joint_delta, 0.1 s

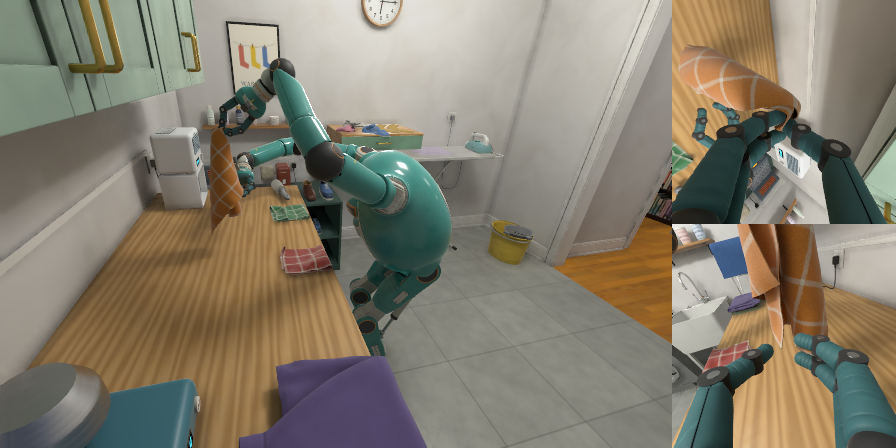R joints 121 44 -87 72 -3 42 -161, 583 146 1045, -8 96 -25, 98 4 -18, 22, tips 0 -20 145, 12 19 147, -12 19 146. L joints 143 75 -60 94 -96 94 49, 580 209 1281, 76 -9 -64, 64 0 76, 0, tips 0 6 147, 12 -6 147, -12 -4 148. Torso joints 375. Base. Camera 300 1152 1433, -6 -89 -44, -100 5 3

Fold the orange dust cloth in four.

R500500511499481504583501t500500499i500500499m500500500 L505498501496500503498500t500477488i500517492m500518490 T498 B500500500
